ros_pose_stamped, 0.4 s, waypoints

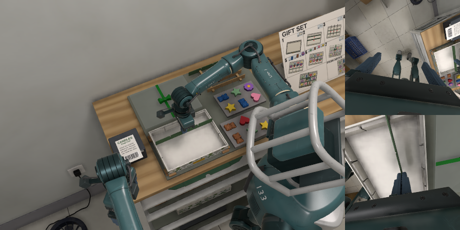R 434 -275 928, 1 1 -100, 64 -77 0, 1. L 477 158 1189, 0 0 -100, 0 -100 0, 110. Base. Camera 186 483 2147, 21 -55 -81, -96 -26 -7
right_pose: {position: {x: 0.4338, y: -0.2748, z: 0.9284}, orientation: {x: -0.941, y: -0.339, z: -0.004, w: 0.002}}
right_gripper: {position: 0.0011}
left_pose: {position: {x: 0.4771, y: 0.1582, z: 1.1890}, orientation: {x: 1.000, y: 0.001, z: 0.000, w: 0.000}}
left_gripper: {position: 0.1100}
base: {forward: 0.0000, left: 0.0000, turn_left: 0.000}

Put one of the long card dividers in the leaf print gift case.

right_pose: {position: {x: 0.4339, y: -0.2740, z: 0.9096}, orientation: {x: -0.941, y: -0.339, z: -0.001, w: 0.001}}
right_gripper: {position: 0.0000}
left_pose: {position: {x: 0.4773, y: 0.1583, z: 1.1889}, orientation: {x: 1.000, y: 0.001, z: 0.000, w: 0.000}}
